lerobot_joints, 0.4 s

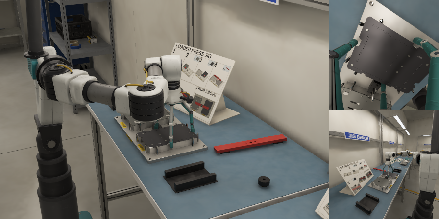R joints 98 64 -92 134 91 -89 -109, 462 -235 892, 0 0 -100, -100 1 0, 163, tips 0 -83 202, 78 44 200, -81 43 200. Torso joints 290. Base. Camera -158 -1678 1693, 34 85 -40, 92 -39 -3
{"j1.pos": 98.3, "j2.pos": 63.6, "j3.pos": -92.4, "j4.pos": 133.9, "j5.pos": 91.2, "j6.pos": -89.4, "j7.pos": -109.1, "grip.pos": 93, "thumb_x.pos": 0.0, "thumb_y.pos": -82.8, "thumb_z.pos": 201.9, "index_x.pos": 78.0, "index_y.pos": 43.7, "index_z.pos": 200.1, "middle_x.pos": -80.6, "middle_y.pos": 43.1, "middle_z.pos": 200.4, "t1.pos": 290.0, "forward.pos": 0.0, "left.pos": 0.0, "turn_left.pos": 0.0}

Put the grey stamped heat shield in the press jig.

{"j1.pos": 103.2, "j2.pos": 62.7, "j3.pos": -88.0, "j4.pos": 128.3, "j5.pos": 98.4, "j6.pos": -94.9, "j7.pos": -105.1, "grip.pos": 97, "thumb_x.pos": 0.0, "thumb_y.pos": -88.5, "thumb_z.pos": 199.7, "index_x.pos": 76.2, "index_y.pos": 44.1, "index_z.pos": 200.0, "middle_x.pos": -78.3, "middle_y.pos": 45.3, "middle_z.pos": 199.5, "t1.pos": 290.0, "forward.pos": 0.0, "left.pos": 0.0, "turn_left.pos": 0.0}
